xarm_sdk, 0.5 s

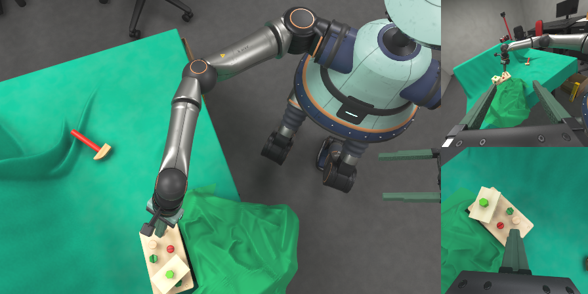R 664 -340 182, 45 -6 -89, -14 -99 -1, 0. L 362 70 420, 36 -87 -33, -93 -29 -24, 80. Camera 646 -168 1137, -26 -13 -96, -43 90 0
right.set_servo_cartesian([664.2, -340.3, 181.5, -179.5, -26.8, -8.3])
right.set_gripper_position(0)
left.set_servo_cartesian([361.9, 70.3, 419.9, -144.1, -65.6, -105.9])
left.set_gripper_position(850)

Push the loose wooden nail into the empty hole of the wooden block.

right.set_servo_cartesian([657.8, -331.7, 148.5, -180.6, -23.1, -7.9])
left.set_servo_cartesian([365.2, 68.4, 418.7, -144.6, -65.5, -105.4])
